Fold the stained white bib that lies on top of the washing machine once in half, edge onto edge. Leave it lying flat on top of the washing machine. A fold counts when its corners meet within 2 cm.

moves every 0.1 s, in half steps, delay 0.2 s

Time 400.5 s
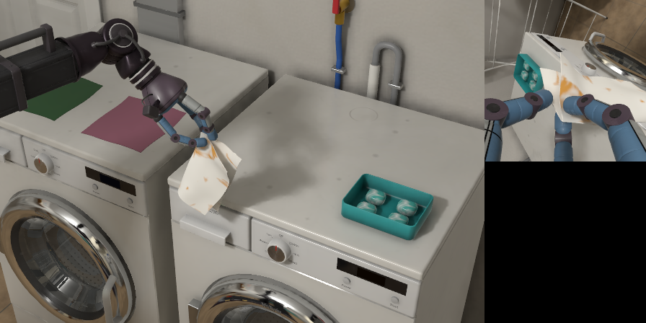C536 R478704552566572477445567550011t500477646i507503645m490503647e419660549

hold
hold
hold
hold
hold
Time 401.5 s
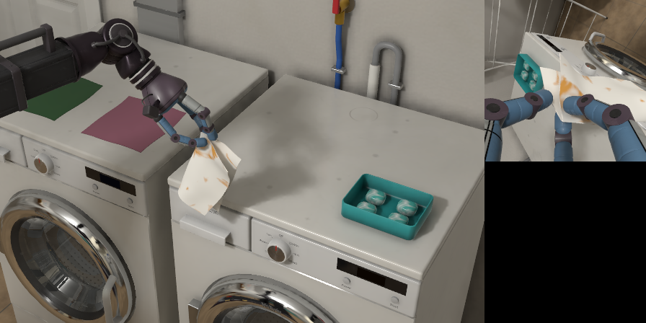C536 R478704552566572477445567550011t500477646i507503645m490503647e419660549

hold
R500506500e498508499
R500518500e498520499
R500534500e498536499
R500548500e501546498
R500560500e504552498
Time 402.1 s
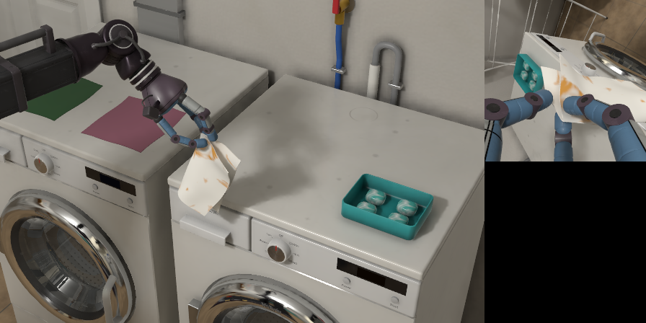C536 R478705552566572477445567550011t500477646i507503645m490503647e419661549

R500568500e507554497
R500564500e504554498
R500562500499500497500e503554499
R499560502e500554500
R499562502e500554500
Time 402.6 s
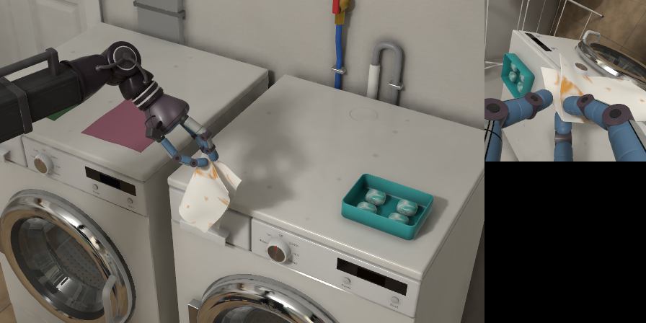C536 R478717552565573478444566550011t500477646i507503645m490503647e420672549

R500562500e501554498
R500560500e500554500
R500562500e501554498
R500562500e500554500
R500562500e500554500
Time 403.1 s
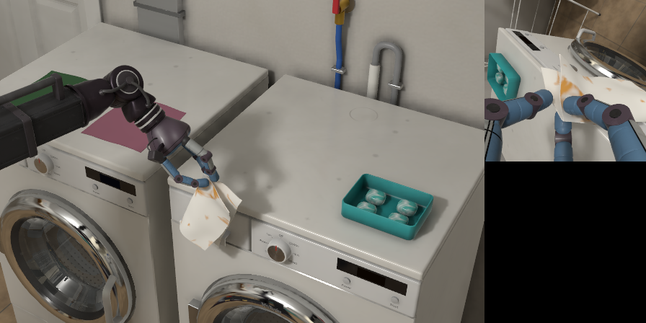C536 R478730552565573478444566550011t500477646i507503645m490503647e420685549

R500558500e498554499
R500550500e494554501
R500536500e494544501
R500520500e496524500
hold
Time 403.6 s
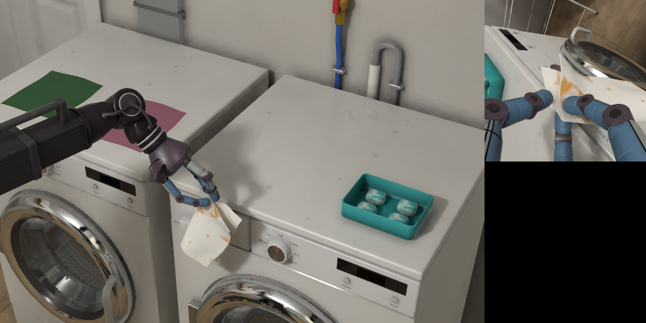C536 R478742552565572478444566550011t500477646i507503645m490503647e419697549

hold
hold
hold
hold
hold
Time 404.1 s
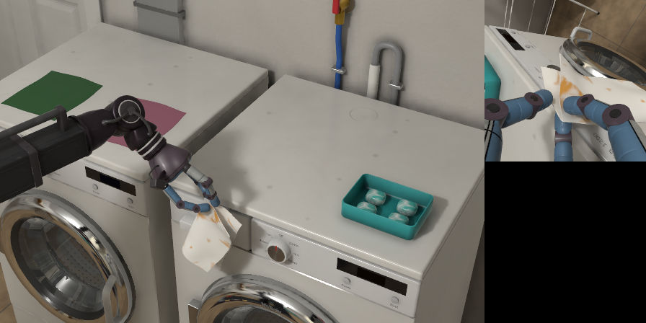C536 R478744552566571477445567550011t500477646i507503645m490503647e419700549

R506500513
R516500527
R527500546
R535500556
R539500565
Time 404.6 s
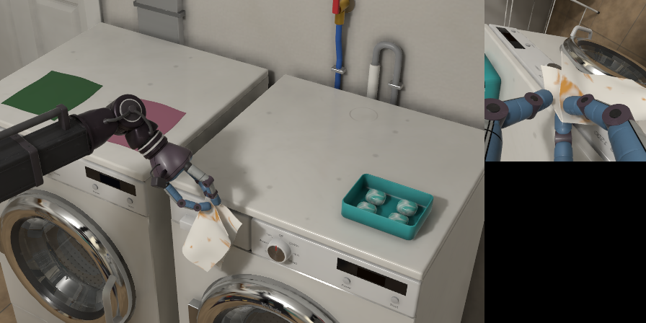C536 R479744554566572477445567550011t500477646i507503645m490503647e420700551

R543500570
R545500574
R545500574
R545500574
R545500574m503501499
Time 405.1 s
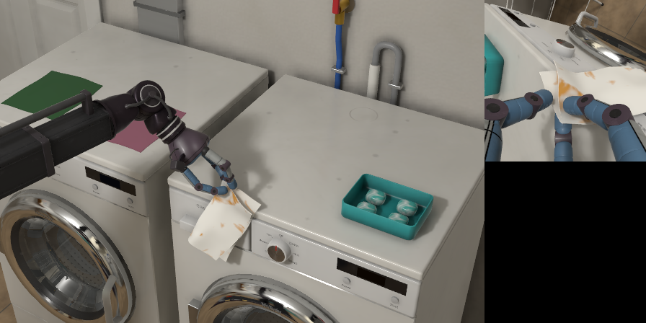C536 R488744568566572477445567550011t500477646i507503645m490503647e429700565

R545500574
R545500574
R545500574500498500500
R545500574497494501500
R545500574491486503500
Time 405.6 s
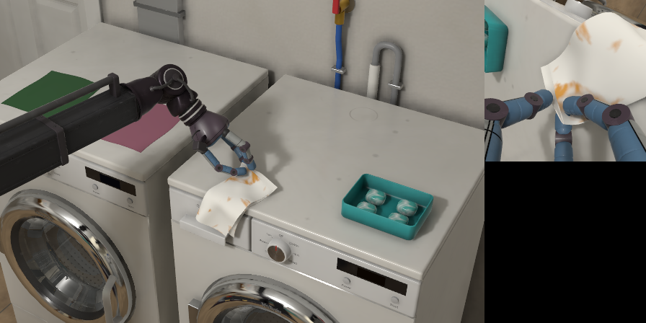C536 R498745585566572477445567550011t500477646i506502645m490504648e440700581

R546500573485476505500
R546502573478468508500
R544502571477466509500
R540504567480470509500
R536504559486478507500
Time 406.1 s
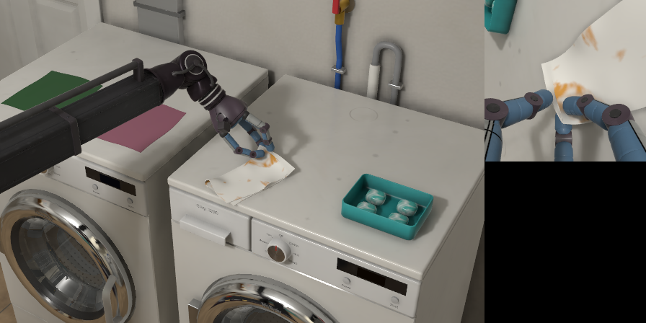C536 R508745601567572480437569537011t500477646i506502645m490504648e450700595

R530502546492486505500
R522502536496492502500
R513500520
hold
hold
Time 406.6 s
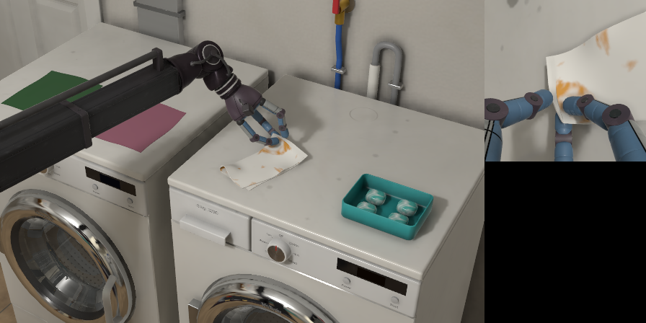C536 R516745614566573483429568519011t500477646i506503645m490504648e458700606

hold
R499500502t500501500i515510502m490509499
R501500503t500496500i523515502m483513498
R503500507t500491500i526516501m479514498
R505498508i513508500m488507500
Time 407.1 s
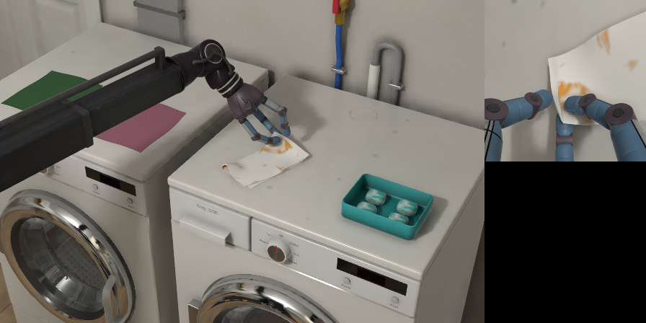C536 R516745615566573483429568518018t500477646i512506645m487508647e459700607

R507496512499500497500i503502500m496502501
R507492512499498494500i498499500
R507490514500496493500
R507490512498496492500
R505492508
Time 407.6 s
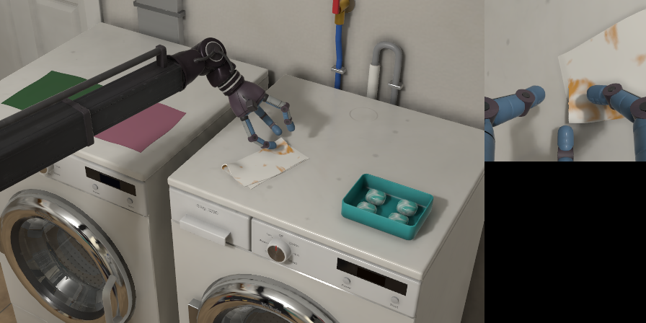C536 R518745617567572483430570518049t500468646i528517646m472517647e459700609

hold
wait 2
R499494502e500494500
R499482502e502482501
R500464500e499466502
R500446500e497454501
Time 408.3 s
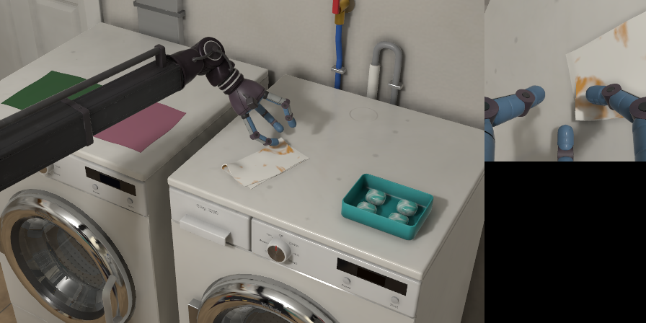C536 R518743618570570483432572516048t500468646i528516646m472516647e459701610

R500434500e494446501
R500434500e494446501
R500436500e497446501
R500440500e500446500
R500450500e504446500
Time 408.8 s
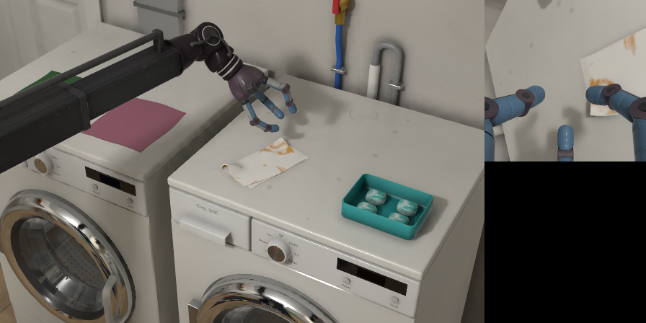C536 R518733619571568483433573516048t500468646i528516646m472516647e458691610

R500466500e506460499
hold
hold
hold
hold
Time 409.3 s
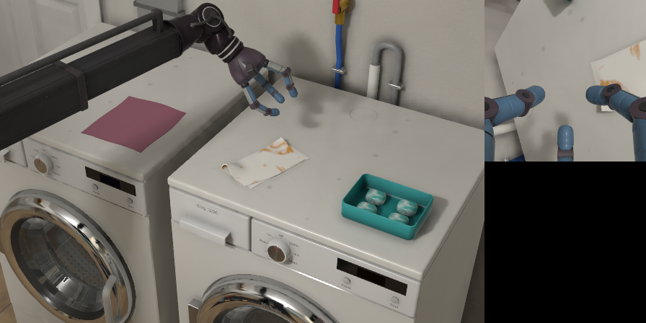C536 R518723618570570483432572516048t500468646i528516646m472516647e459681610

Rt500499500i501500500m499500500
R498506496502502504500t500493500i506503500m494503500
R495514492506506509500t500488500i510506500m489506500
R494522487512510515500t500484500i514508500m486508500
R494528484515514517500t500483500i515509500m485509500
R494532480518516521500t500483500i516509500m484509500
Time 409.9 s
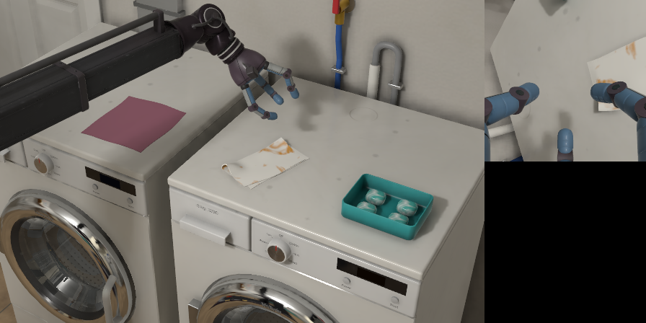C536 R518725618567572484430569519064t500459647i534520646m466520647e459681609

R495532478516516523500t500482500i516509500m484509500
R494532477518516524500t500484500i516509500m484509499
R492530478517518525500t500484500i515509500m485508499
R492528478517518525500t500491500i510506500
R495526478515520524500t500494500m495503500
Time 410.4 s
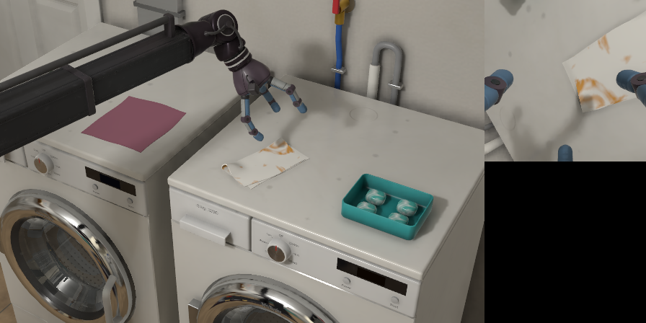C536 R516732613553584487424554536119t500432647i558534647m442534647e465681604

R494526477514518523500
R492524478514520523500
R494522477514520526500
R494518477514520526500
R492514478513520525500
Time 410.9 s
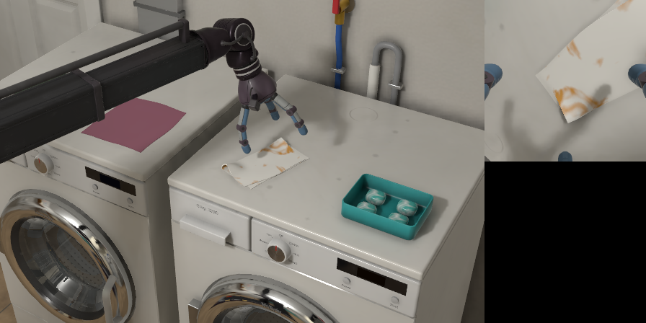C536 R514738608535593490422535553137t500423647i566538647m434538647e473681598

R492512478513520525500
R492510478511520526500
R494508477510520525500
R494506477508518524500
R495504482508516522500
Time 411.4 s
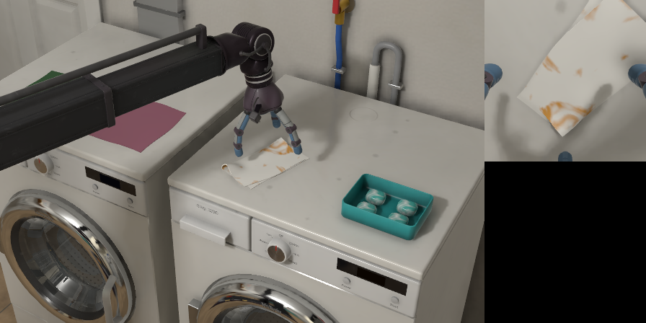C536 R512741604515599496427514567137t500423647i566538647m434538647e482681591

R494502487506512516500
R498500489504510512500
R497500493502506508500
hold
R500500500
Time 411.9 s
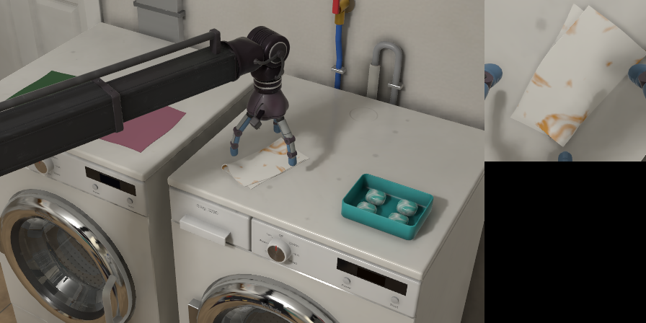C536 R510742600501600500434501575137t500423647i566538647m434538647e489681585

hold
hold
R500504500
R499518502e498518499
R499534502e498536499
R500548500e498546499
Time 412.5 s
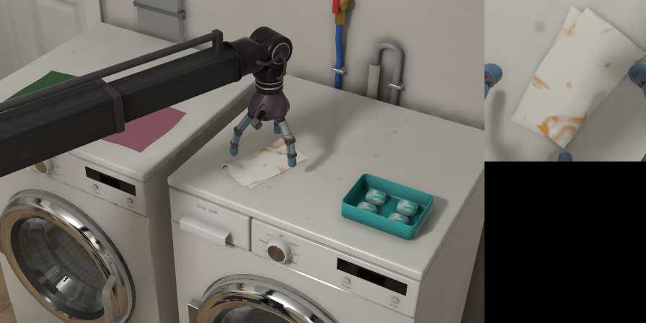C536 R510743600500600500434500575137t500423647i566538647m434538647e491681585

R500546500e498546499
R500534500e498534499
hold
hold
R500498500
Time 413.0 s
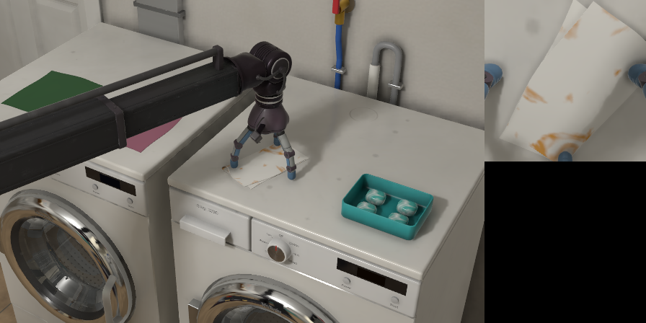C536 R510751600500600500434500575137t500423647i566538647m434538647e491689585

hold
hold
R500496500
R500484500i499499500e498484499
R500468500e498468499
R500450500e498456499
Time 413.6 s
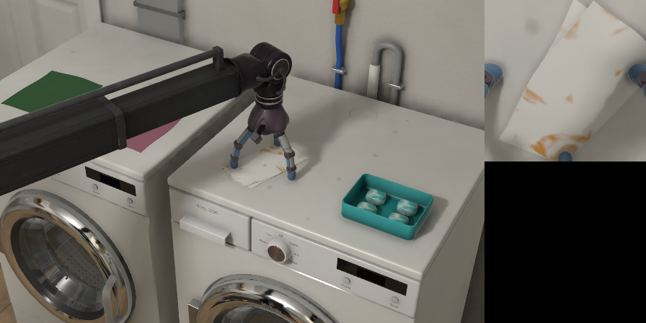C536 R510751600500600500434500575137t500423647i566538647m434538647e491690585

R500436500i501500500e498448499
R500432500e498446499
R500432500e498446499
R500432500e498446499
R500432500e498446499
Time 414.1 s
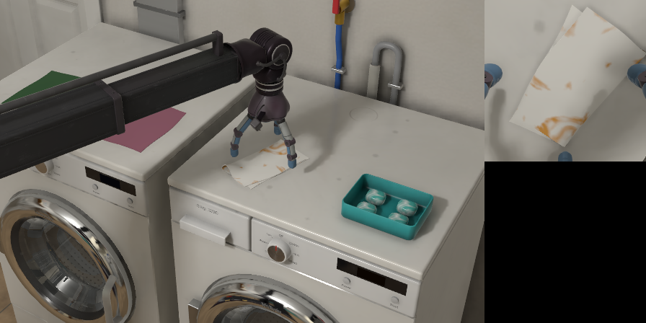C536 R510742600500600500434500575136t500423647i566538647m434538647e491680585

R500432500e498446499
R500438500e498446499
R500450500e498450499
hold
hold
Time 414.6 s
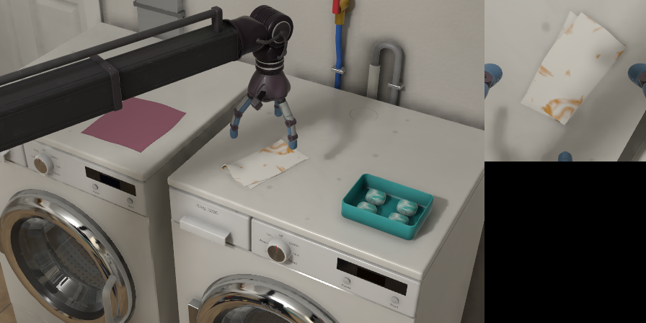C536 R510729600500600500434500575137t500423647i566538647m434538647e491668585

hold
hold
hold
hold
hold
hold
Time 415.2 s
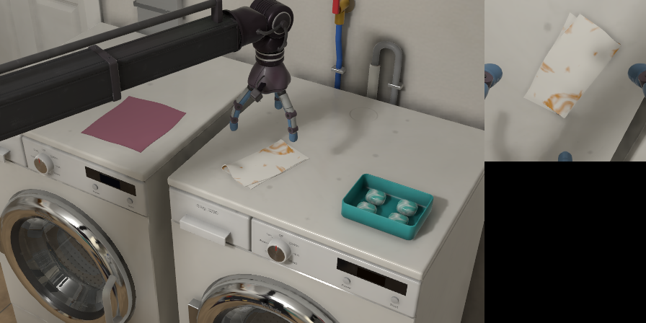C536 R510726600500600500434500575137t500423647i566538647m434538647e491664585

hold
hold
hold
hold
hold
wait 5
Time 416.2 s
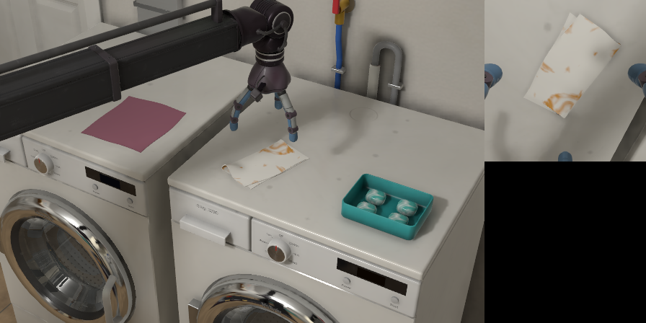C536 R510726600500600500434500575137t500423647i566538647m434538647e491664585

done
